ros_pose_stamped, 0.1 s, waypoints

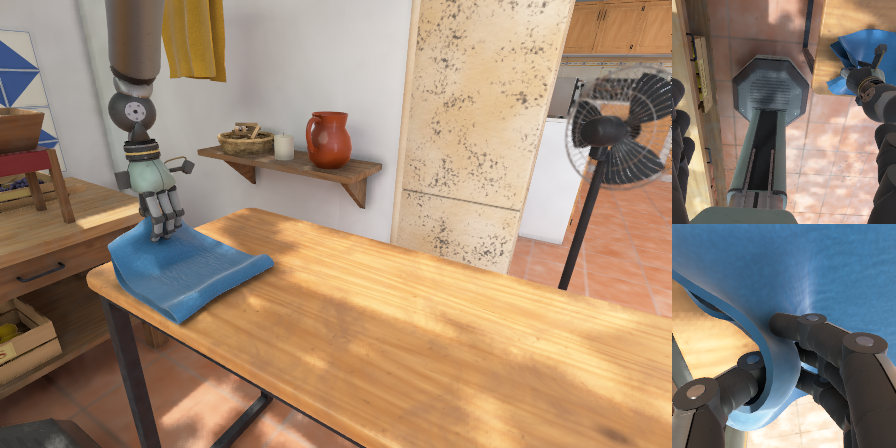R 410 -286 847, 0 -10 -100, -5 -99 10, 1, tips 0 -5 141, 23 0 143, 0 13 147, -23 9 146. L 483 -63 1307, 0 0 -100, 0 -100 0, 126, tips 0 76 145, 23 -74 147, 0 -74 147, -23 -74 147. Camera 18 -933 1154, 79 47 -39, 52 -86 2
right_pose: {position: {x: 0.4098, y: -0.2862, z: 0.8466}, orientation: {x: 0.999, y: -0.024, z: 0.000, w: 0.049}}
right_gripper: {position: 0.0009}
right_thumb: {thumb_x: 0.0000, thumb_y: -0.0053, thumb_z: 0.1415}
right_index: {index_x: 0.0230, index_y: -0.0003, index_z: 0.1427}
right_middle: {middle_x: 0.0000, middle_y: 0.0134, middle_z: 0.1472}
right_ring: {ring_x: -0.0230, ring_y: 0.0089, ring_z: 0.1456}
left_pose: {position: {x: 0.4826, y: -0.0629, z: 1.3066}, orientation: {x: -1.000, y: 0.001, z: 0.001, w: 0.001}}
left_gripper: {position: 0.1261}
left_thumb: {thumb_x: 0.0000, thumb_y: 0.0757, thumb_z: 0.1449}
left_index: {index_x: 0.0230, index_y: -0.0740, index_z: 0.1466}
left_middle: {middle_x: 0.0000, middle_y: -0.0740, middle_z: 0.1466}
left_ring: {ring_x: -0.0230, ring_y: -0.0740, ring_z: 0.1466}

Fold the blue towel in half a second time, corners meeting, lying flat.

right_pose: {position: {x: 0.4019, y: -0.3455, z: 0.8768}, orientation: {x: 0.999, y: -0.025, z: 0.002, w: 0.047}}
right_gripper: {position: 0.0000}
right_thumb: {thumb_x: 0.0000, thumb_y: 0.0073, thumb_z: 0.1350}
right_index: {index_x: 0.0230, index_y: -0.0013, index_z: 0.1424}
right_middle: {middle_x: 0.0000, middle_y: -0.0009, middle_z: 0.1416}
right_ring: {ring_x: -0.0230, ring_y: -0.0008, ring_z: 0.1415}
left_pose: {position: {x: 0.4821, y: -0.0640, z: 1.3063}, orientation: {x: -1.000, y: 0.001, z: 0.001, w: 0.001}}
